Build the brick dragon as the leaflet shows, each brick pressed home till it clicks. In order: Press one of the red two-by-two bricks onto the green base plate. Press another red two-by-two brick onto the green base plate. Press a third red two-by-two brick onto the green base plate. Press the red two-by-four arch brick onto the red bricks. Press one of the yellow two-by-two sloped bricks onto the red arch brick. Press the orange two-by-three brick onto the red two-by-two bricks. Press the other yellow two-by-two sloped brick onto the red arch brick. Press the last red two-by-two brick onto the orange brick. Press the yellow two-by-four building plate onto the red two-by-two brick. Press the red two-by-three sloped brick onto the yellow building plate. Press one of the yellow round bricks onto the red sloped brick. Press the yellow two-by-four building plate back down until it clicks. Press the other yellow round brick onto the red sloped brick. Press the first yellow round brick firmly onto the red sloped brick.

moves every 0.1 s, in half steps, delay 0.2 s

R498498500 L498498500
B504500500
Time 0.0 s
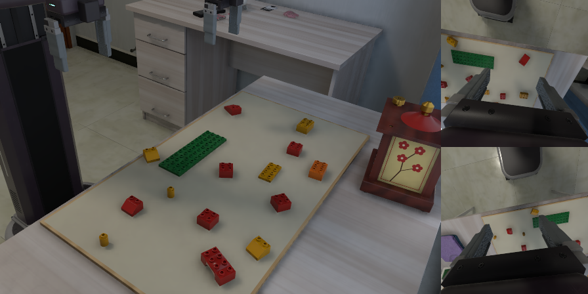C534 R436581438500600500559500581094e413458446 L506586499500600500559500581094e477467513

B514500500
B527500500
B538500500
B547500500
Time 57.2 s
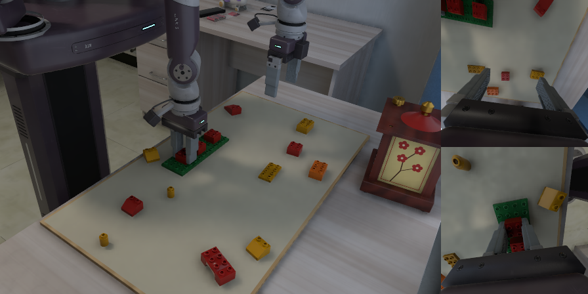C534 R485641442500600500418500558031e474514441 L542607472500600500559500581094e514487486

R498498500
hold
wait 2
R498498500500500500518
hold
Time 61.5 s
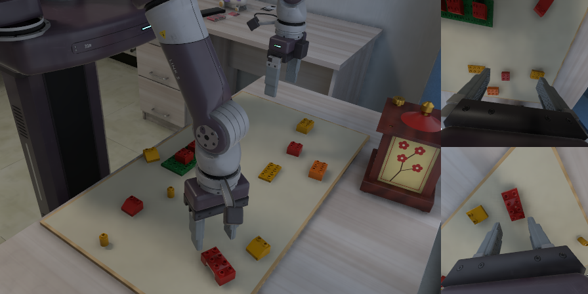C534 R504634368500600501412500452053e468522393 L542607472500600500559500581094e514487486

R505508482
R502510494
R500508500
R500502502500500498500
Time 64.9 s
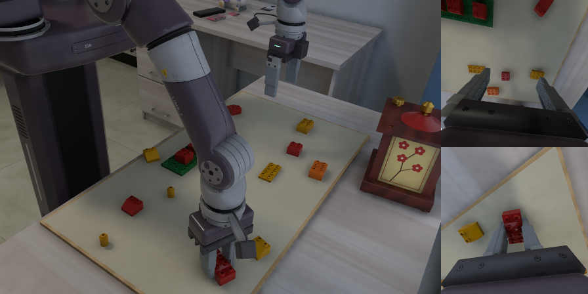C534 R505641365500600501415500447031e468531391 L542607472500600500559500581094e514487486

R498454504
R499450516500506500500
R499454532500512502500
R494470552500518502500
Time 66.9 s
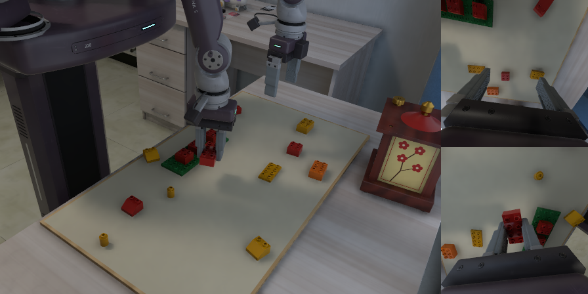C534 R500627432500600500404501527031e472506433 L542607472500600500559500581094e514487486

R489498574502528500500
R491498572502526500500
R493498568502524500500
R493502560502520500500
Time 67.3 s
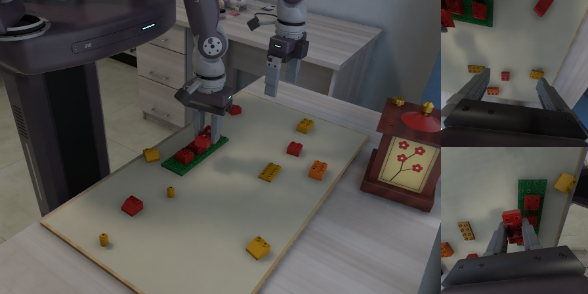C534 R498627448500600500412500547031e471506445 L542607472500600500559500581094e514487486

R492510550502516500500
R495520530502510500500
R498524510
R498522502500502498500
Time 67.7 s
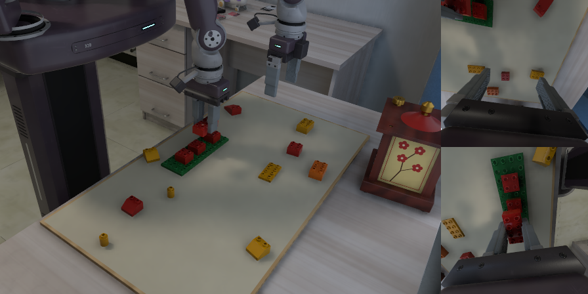C534 R497630459500600500418500557031e471508452 L542607472500600500559500581094e514487486

R498516500
R498508502
R498504502
hold
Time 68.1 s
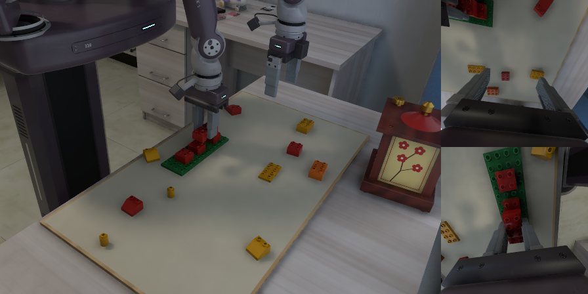C534 R497634459501600500419500558031e472511453 L542607472500600500559500581094e514487486

R496500498
hold
hold
hold
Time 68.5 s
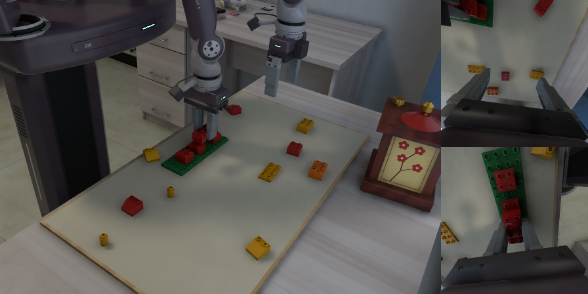C534 R497634459501600500419500558031e472512453 L542607472500600500559500581094e514487486

hold
R498498502
R498500502
R498500500
R498500498
R498500498
hold
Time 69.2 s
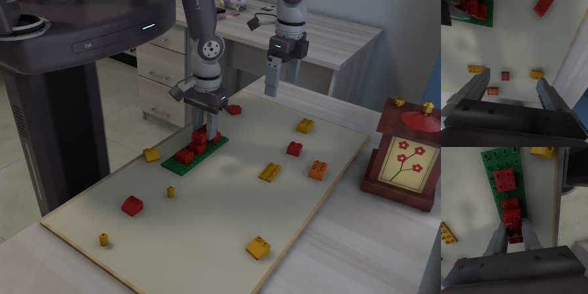C534 R497635459501600500419500558031e472512453 L542607472500600500559500581094e514487486

R498500500
hold
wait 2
R496502500
R496506500
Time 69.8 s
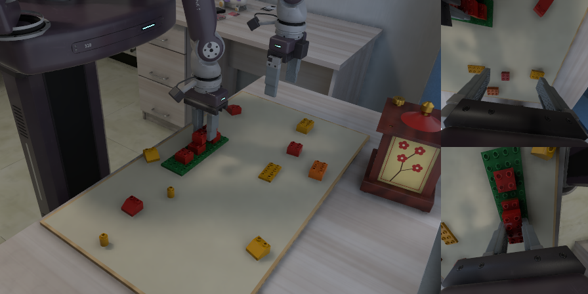C534 R497635459501600500419500558031e472512453 L542607472500600500559500581094e514487486

R498510500
R498514500
R498514500
R498512500
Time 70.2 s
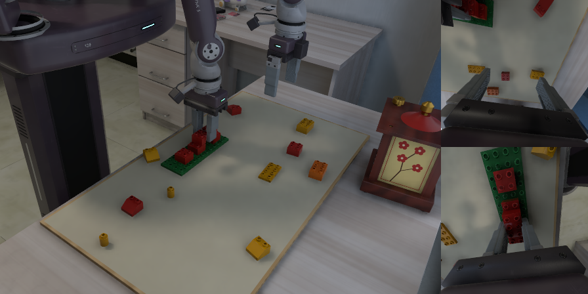C534 R497636459501600500419501558031e473513453 L542606472500600500559500581094e514487486

R498514500
R498516500
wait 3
R498518500
hold
hold
R498510500
R498502500500498500518
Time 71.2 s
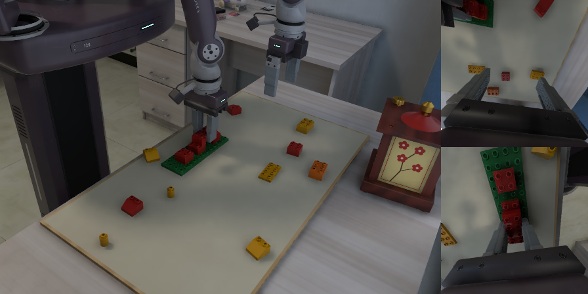C534 R497636459501600500419501558031e473514453 L542606472500600500559500581094e514487486

hold
hold
hold
R496496500
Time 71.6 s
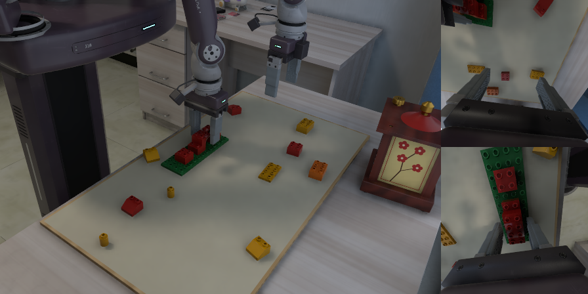C534 R497637459501600500418500557049e473514453 L543607472500600500559500581094e514487486

R498492500
R498488498
R498480498
R498474498
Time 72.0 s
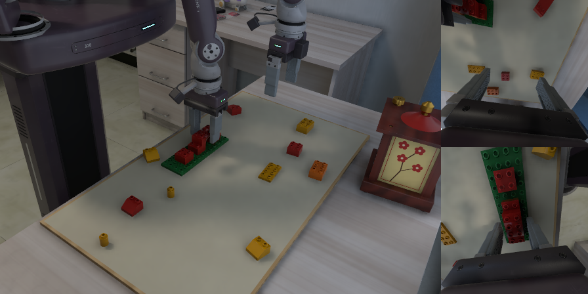C534 R497635459501600500418500557049e473513453 L542607472500600500559500581094e514487486

R496474500
R496476500
R498480500
R498486500
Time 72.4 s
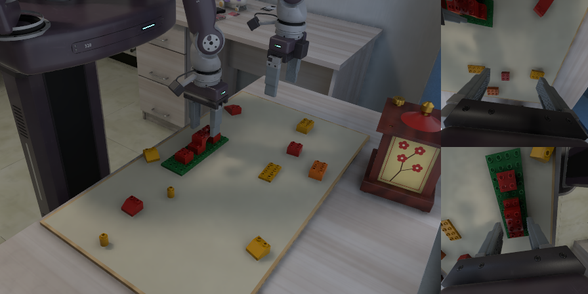C534 R497629459501600500418501557049e471508452 L542606472500600500559500581094e514487486

hold
hold
hold
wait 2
R496498498
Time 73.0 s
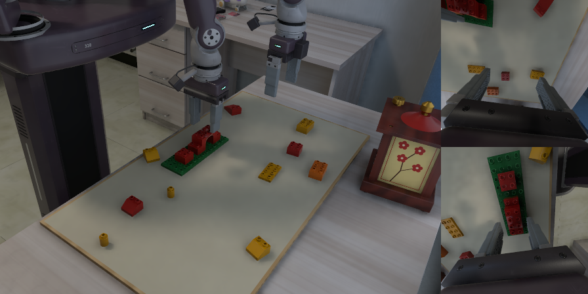C534 R497628459501600500418501557049e470506452 L542607472500600500559500581094e514487486

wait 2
R498500500
hold
R498498500500502500500
R496498498500504500500
R492500496500508500500
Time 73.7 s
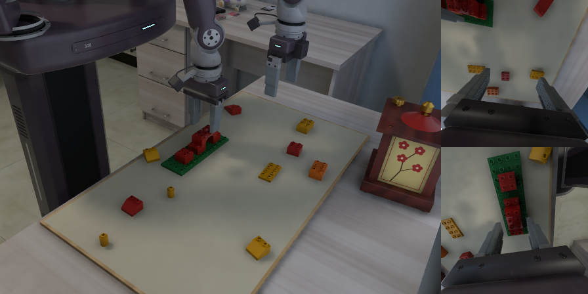C534 R497628459500600500418500558049e470506452 L542607472500600500559500581094e514487486

R490500496500514500500
R488498495500520500500
R484500493500524500500
R482500493500528500504
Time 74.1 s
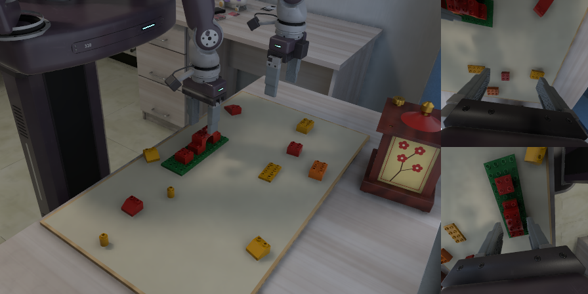C534 R495628458500600500425500566049e470506452 L542607472500600500559500581094e514487486

R480500493500532500500
R480500491500534500500
R480500491500534500500
R480500491500532498500
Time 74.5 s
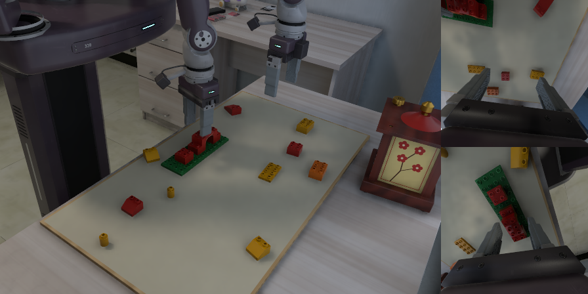C534 R491629456500600500443500582053e469505451 L542607472500600500559500581094e514487486

R480500491500532500500
R480500493500534500500
R482500493500534500503
R480500493500534500500
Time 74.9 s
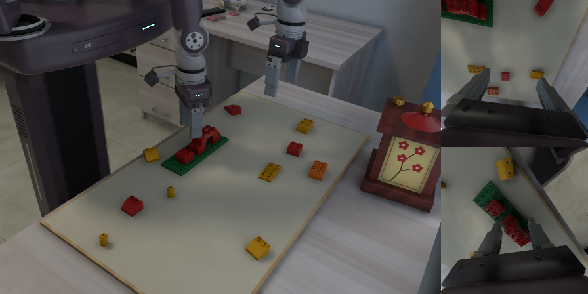C534 R487629454501600500469500595053e468505450 L542607472500600500559500581094e514487486

R480502493500534500500
R480502491500532500497
R480500491500532500500
R478498493500534500500
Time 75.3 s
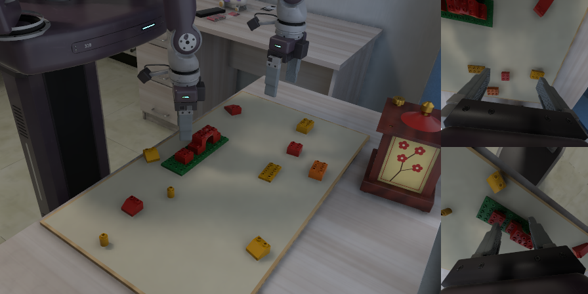C534 R484630453500600500491500600056e467504450 L542607472500600500559500581094e514487486

R478500493500534500500
R480502491500532500500
R482500491500532500500
R480500491500534500500
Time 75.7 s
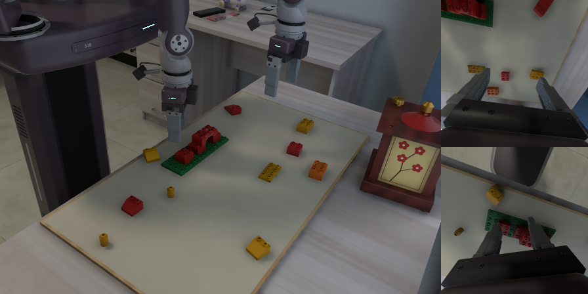C534 R479630451500600500520500598053e466504449 L542607472500600500559500581094e514487486

R478500491500534500500
R478500491500532500500
R480500491500532500500e482502493 Le502500500
R480500491500534500500
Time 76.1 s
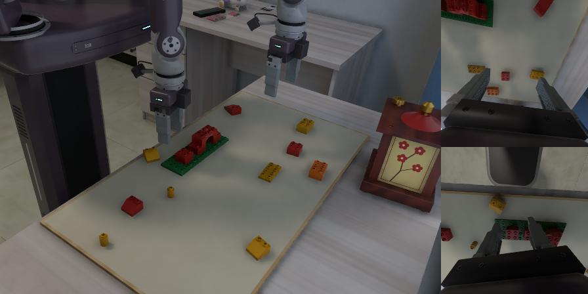C534 R475630449500600500545500589053e465504447 L542607472500600500559500581094e514487486

R478500491500534500500e480502493 Le502500500
R480500491498534500500e478502493 Le504500500
R480500491498534500500
R482500491500532500500
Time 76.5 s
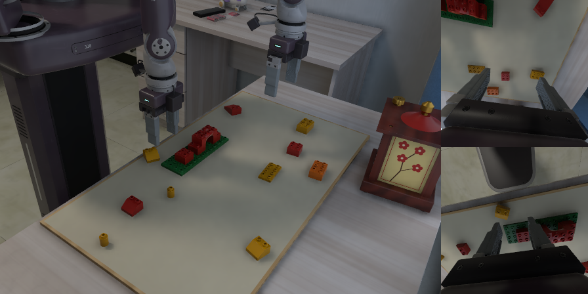C534 R471631448500600500565500576053e460504446 L542607472500600500559500581094e514487486

R480500491500530500500e484502493 Le502500500
R480502493500530500500
R482502493500526500500e482504495 Le502500500
R486502493500522500500
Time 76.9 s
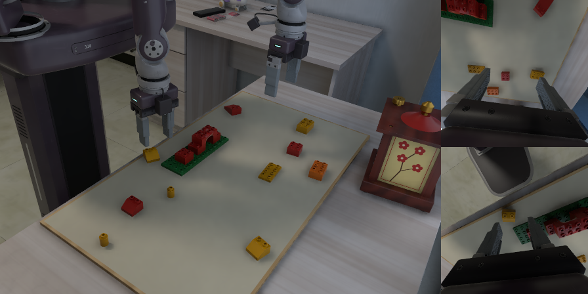C534 R467631446500600500583500556053e457505444 L542607472500600500559500581094e514487486

R488506495500518500500e488508497 Le502500500
R488510497498514500500
R494512498498508500500
R498512498500504498500
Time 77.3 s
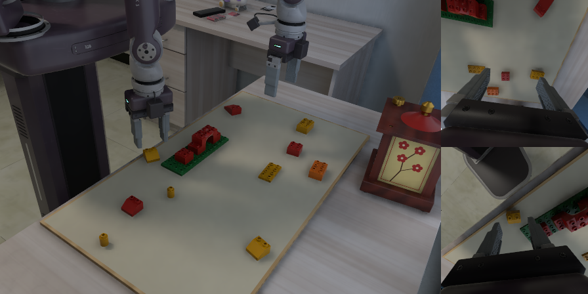C534 R465633445499600500589501546053e454507443 L542607472500600500559500581094e514487486

hold
R498502500500500500500
hold
R498498500
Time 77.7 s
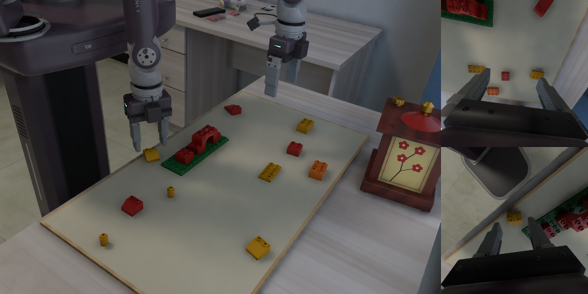C534 R465635445500600500590500544053e454508443 L542607472500600500559500581094e514487486

R498498500
R498502500
R498508500
R498510500
R500510502
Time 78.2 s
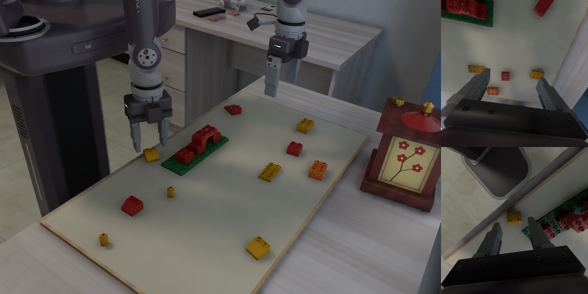C534 R465636445500600499590501544053e454509443 L542607472500600500559500581094e514487486

R498510502
R498508500
R498508498
R500510498
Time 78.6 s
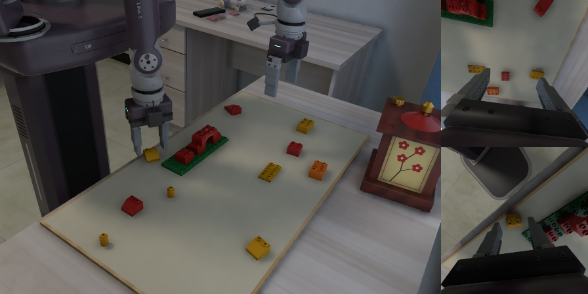C534 R465638445500600499590501544053e454512443 L542607472500600500559500581094e514487486

R500510500
R498510500
R498510500
R498508500
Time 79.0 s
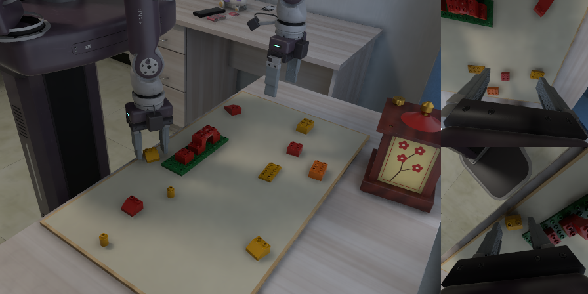C534 R466640445500600499590501544053e455514443 L542607472500600500559500581094e514487486

R498506502
R498504502
hold
hold
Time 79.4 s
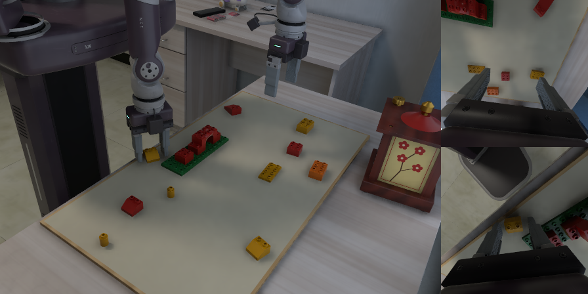C534 R466642445500600499590501544053e455516443 L542607472500600500559500581094e514487486

R498500500500500500494
R498502500500500500460
R498502500500500500460
R498500500500500500490
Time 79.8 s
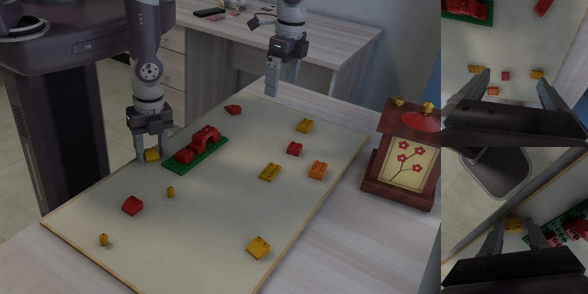C534 R466643445500600499590501544031e455516443 L542607472500600500559500581094e514487486

R498500500500500498490
R498500500500500498490
hold
hold
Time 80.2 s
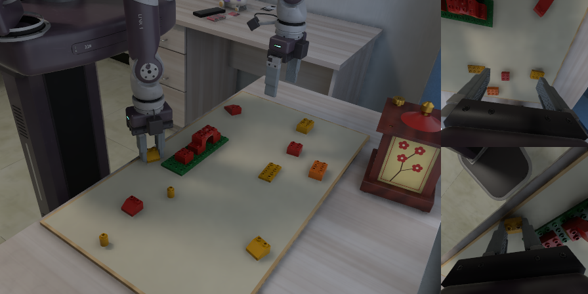C534 R466643445500600499590500544031e454516443 L542607472500600500559500581094e515487486

hold
hold
R496490500
R496476498
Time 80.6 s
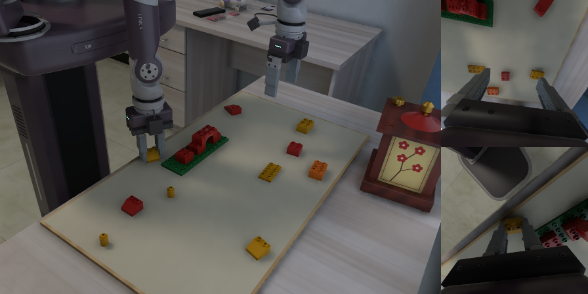C534 R466643445500600499590500544031e454516443 L542607472500600500559500581094e515487486

R498464498
R500456500500498502500
R502446504500494502500
R506444506500488500500
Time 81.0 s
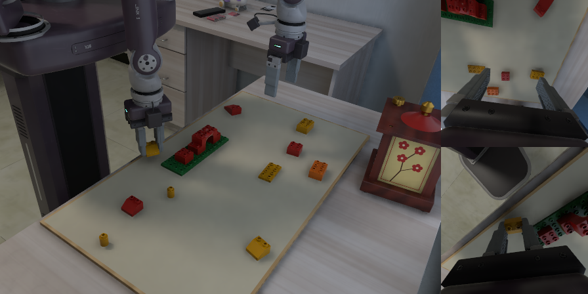C534 R466634445500600500589500546031e453509443 L542607472500600500559500581094e514487486

R512462511500478500500
R517484513500470502500
R521496513500468502500
R521498515500468500500
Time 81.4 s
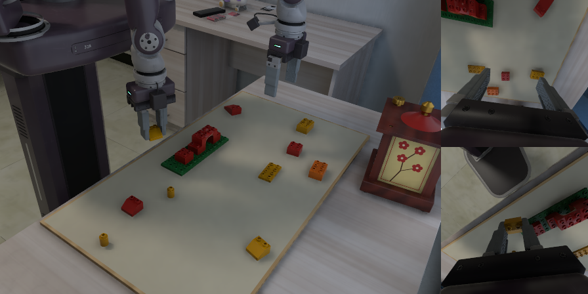C534 R468627447500600500581500558031e452502444 L542606472500600500559500581094e514487486

R521498515500466498500
R517498515500466498500
R517496515500466498500
R517494513500466500500e539492514 Le496504504
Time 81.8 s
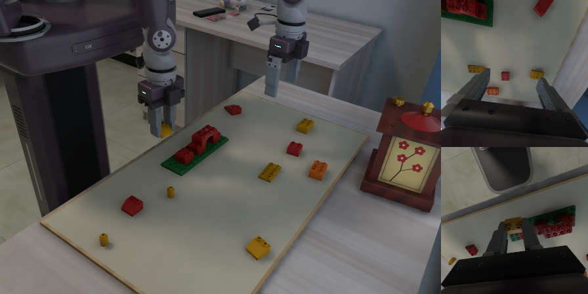C534 R474627450500600499561500579031e453503446 L542607472500600500559500581094e514487486

R519496513500468500500
R519498515500468500500
R519496515500466500500
R519494513500466500500
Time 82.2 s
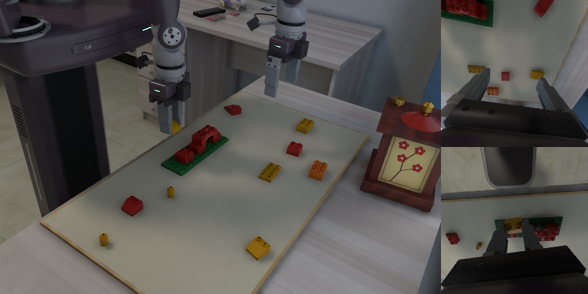C534 R478626453500600499542501591031e459502449 L542607472500600500559500581094e514487486

R519494515500468500500
R519494515502468500500
R519496513502466498500
R521498513500466498500
